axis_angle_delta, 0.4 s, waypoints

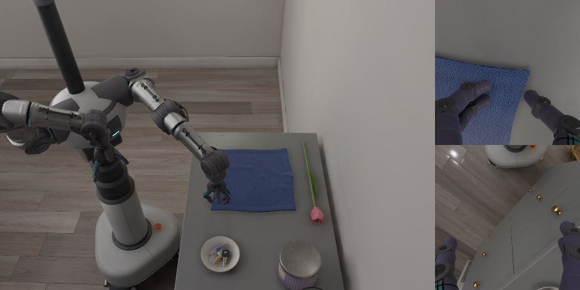R 268 -74 181, 0 0 -100, 0 100 0, 83, tips 0 -50 96, 8 49 97, -8 49 97. L 476 141 34, -1 1 -100, -67 -75 0, 28, tips 0 20 96, 8 -19 97, -8 -19 97. Camera 1026 -302 1009, -54 44 -72, 67 74 -4

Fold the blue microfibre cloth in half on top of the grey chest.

left position: 0.1 0.0 -2.2; rotation: 0.63 0.32 0.70 1.0; gripper: 2.8; thumb: 0.0 0.0 0.0; index: 0.0 0.0 0.0; middle: 0.0 -0.1 0.0
